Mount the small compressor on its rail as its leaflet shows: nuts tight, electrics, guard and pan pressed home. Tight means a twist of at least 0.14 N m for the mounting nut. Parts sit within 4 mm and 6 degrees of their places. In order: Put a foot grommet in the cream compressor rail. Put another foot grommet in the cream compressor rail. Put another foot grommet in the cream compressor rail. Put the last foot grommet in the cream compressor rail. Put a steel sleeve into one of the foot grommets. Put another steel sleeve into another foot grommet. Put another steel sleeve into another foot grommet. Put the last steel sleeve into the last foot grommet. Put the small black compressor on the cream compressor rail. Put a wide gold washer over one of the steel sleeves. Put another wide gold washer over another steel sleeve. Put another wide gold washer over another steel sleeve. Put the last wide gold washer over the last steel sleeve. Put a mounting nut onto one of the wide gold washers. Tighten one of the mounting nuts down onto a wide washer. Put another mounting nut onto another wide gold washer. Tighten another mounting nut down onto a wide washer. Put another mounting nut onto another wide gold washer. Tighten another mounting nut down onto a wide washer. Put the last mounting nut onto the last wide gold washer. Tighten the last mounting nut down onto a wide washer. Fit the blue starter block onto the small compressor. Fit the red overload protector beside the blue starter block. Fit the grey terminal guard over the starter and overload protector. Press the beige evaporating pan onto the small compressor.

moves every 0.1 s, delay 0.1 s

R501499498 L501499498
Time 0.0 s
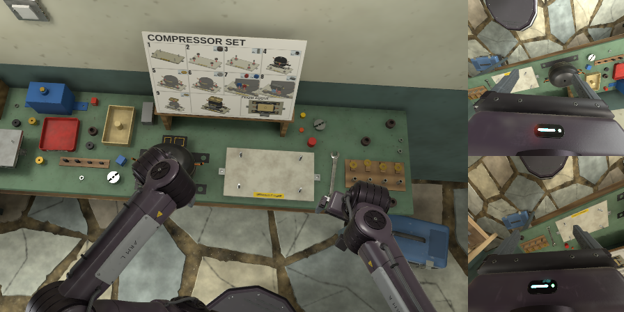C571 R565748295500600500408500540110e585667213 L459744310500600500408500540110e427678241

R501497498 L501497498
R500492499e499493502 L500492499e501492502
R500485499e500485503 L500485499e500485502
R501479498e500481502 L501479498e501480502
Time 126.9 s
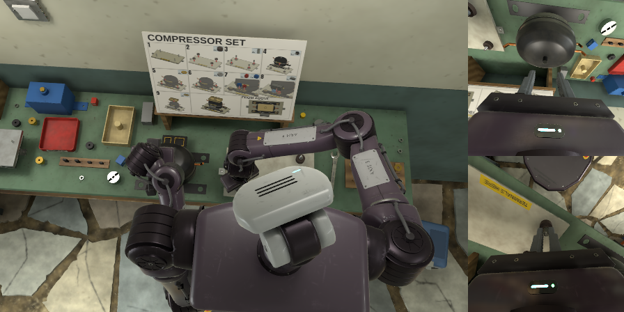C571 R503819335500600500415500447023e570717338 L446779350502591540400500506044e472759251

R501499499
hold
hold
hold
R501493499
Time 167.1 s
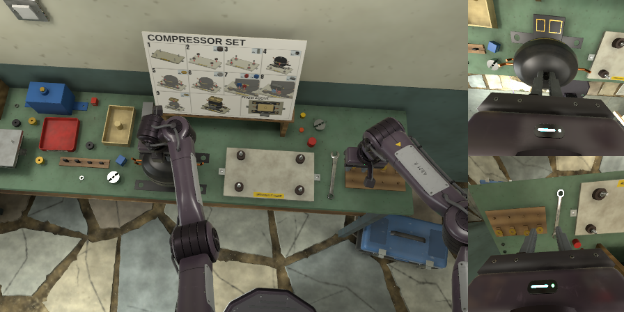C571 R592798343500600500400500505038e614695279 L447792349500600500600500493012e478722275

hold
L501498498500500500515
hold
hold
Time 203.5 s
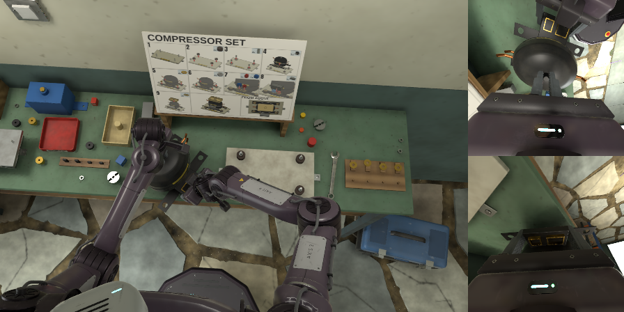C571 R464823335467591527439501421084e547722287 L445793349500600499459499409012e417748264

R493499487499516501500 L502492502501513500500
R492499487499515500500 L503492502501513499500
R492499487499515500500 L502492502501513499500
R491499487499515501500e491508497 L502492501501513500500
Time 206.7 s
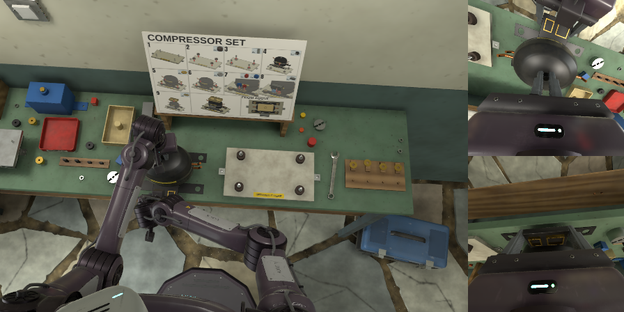C571 R443823326504591542400501509101e517739275 L445792351500600500401500485024e419748264

R500500500500501501500
R500499499 L499500497
R500497498 L500497497
R500492495 L500488497
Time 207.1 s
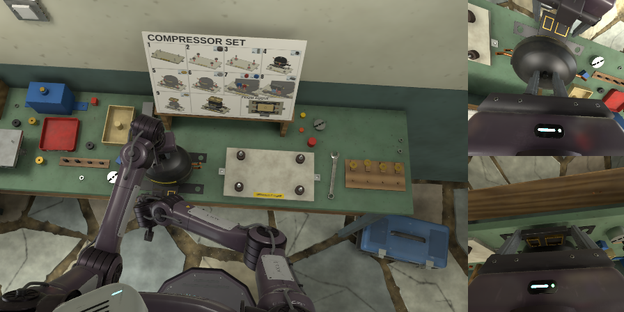C571 R442823326504591542400500510102e518739275 L444793351500600500401500485026e419748264

R500486493 L500481498
R501479491501499499500 L498482497503504501500
R503476490502497497500 L495488495506508502500
R505481492503494495500 L492494494508510502500
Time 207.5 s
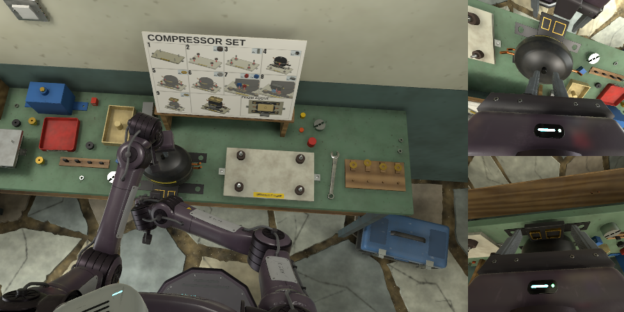C571 R443815323505590543400502507102e521740273 L443786350499600505400499491026e417749262

R507489496504491494500 L491498494509511502500
R508493499505490493500 L490500494509512502500
R509494501505490493489 L491499495509512503500
R510494500505490492500 L491499495509511503500
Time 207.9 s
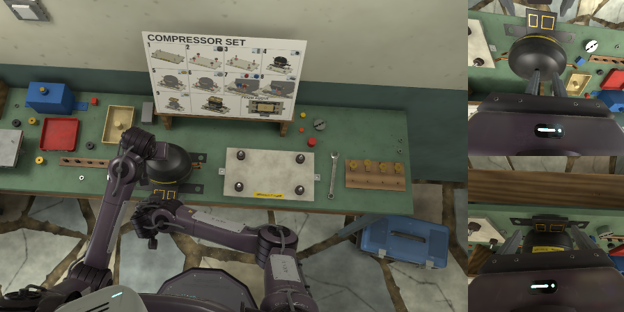C571 R446811322507586550401512493102e525738276 L438785347497598519400495508026e411752254

R509493499505489492477 L491499494509511502500
R509494499505489493500 L491498493509512502500
R509494499505490493467 L492498494509512503500
R509494499505490493500 L492499494509512503500
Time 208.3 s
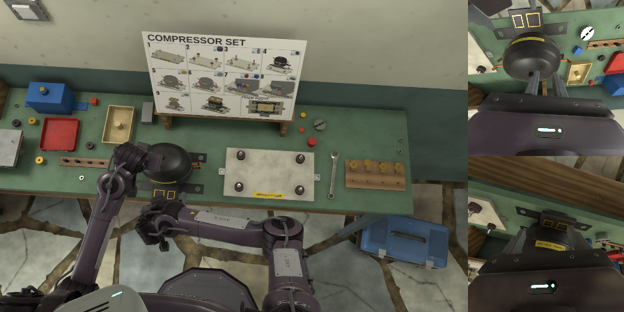C571 R450809322507581558405524478072e528734281 L434785345498594533404489525026e403753245

R509494500505490492484 L492499494509512502500
R509494500505490492500 L492499494509511502500
R509493499504489493489e503486513 L493499494508511503500
R509493499504489493500 L494501495508511506500
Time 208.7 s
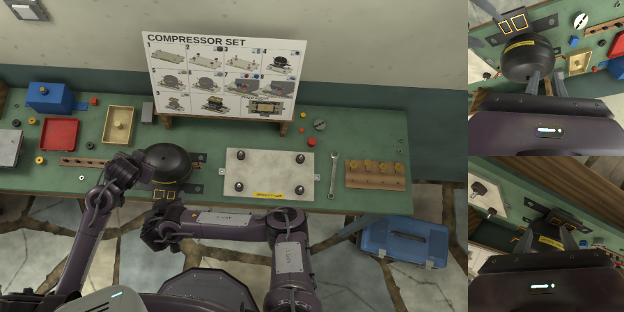C571 R454806322506576565414537465045e530729286 L431785343502589545410481540026e395753237

R508494500505490492488 L495503498508511508500
R508495501505490492500 L495505499507510508500
R507495502504491492489 L496505499506510508500
R507495505503492490500 L496505499506510509500
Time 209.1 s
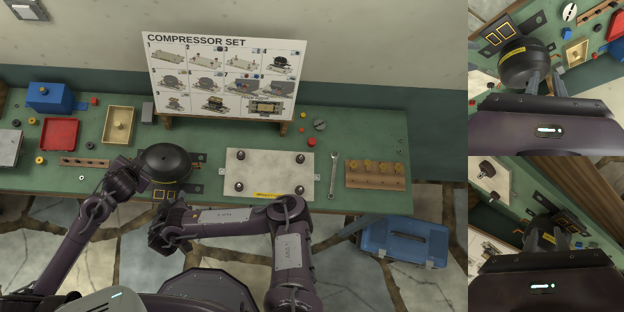C571 R457804323505570571425550456021e531723291 L428787342499584555421465551026e376746239

R507495507503492489500 L496505498507510509500
R507496508504492489500 L496505498507510509500
R507497508504492489500 L497505498506510509500
R507497508503492489500 L497505499506510509500
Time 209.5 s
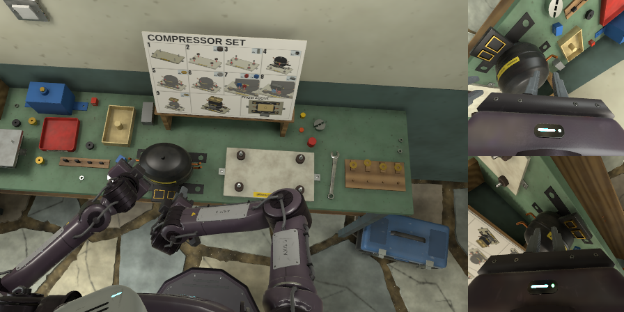C571 R460803327507565576441564450021e529720293 L426790342496578563436450558026e362736246

R507496508503492490500 L497505499507509509500
R506496507503492490500 L496505498507510509500
R507496507503492489500 L496505497507510510500e491486514
R507496507503493489500 L497505498507510510500
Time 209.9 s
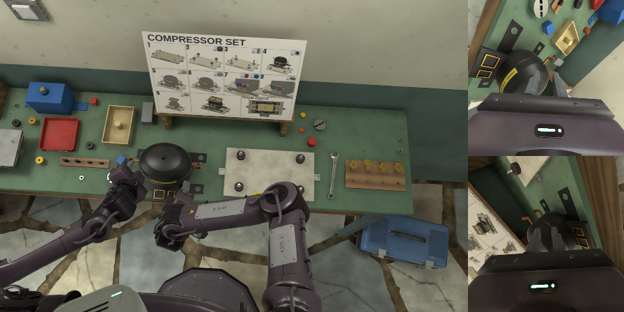C571 R462801331508560579460575447021e527716295 L424792342496570571454435561026e356728253

R506495508504493490500 L497505499506510509500
R506496507504492490500 L497505498506509509500
R507495507503492489500 L497504498507509509496
R507496507503492489500 L498504498507510509500
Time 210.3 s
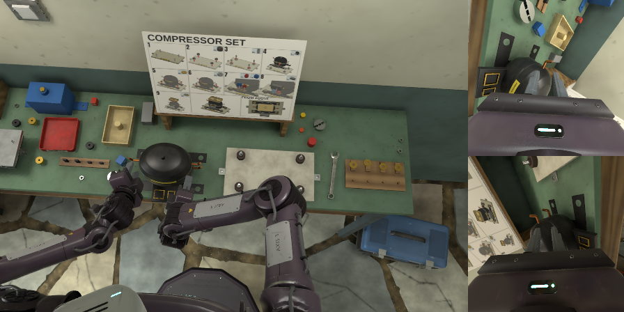C571 R465800335507555583479583448021e524712298 L422795342498562578473424559026e355726256

R506497508503492490500 L497504498507510509500
R506501512503494491500 L497505497507510509506
R505504516502496493500 L497506498506510509500
R503505516501497497500 L498506502506509509500
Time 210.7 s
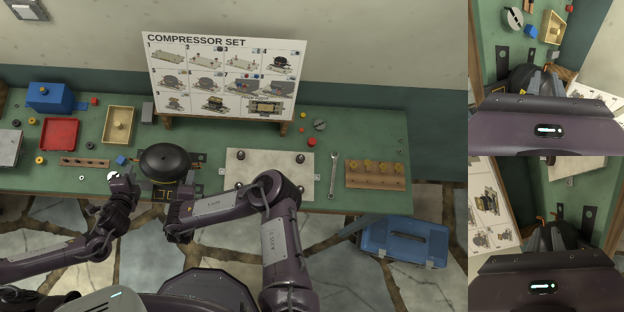C571 R467800340507550586496586450021e520707300 L420798341503554584493416554022e354726256

R502506513 L499507507505507507500
R502504507500500500500 L501509512503504504500
L502509516
L502505510
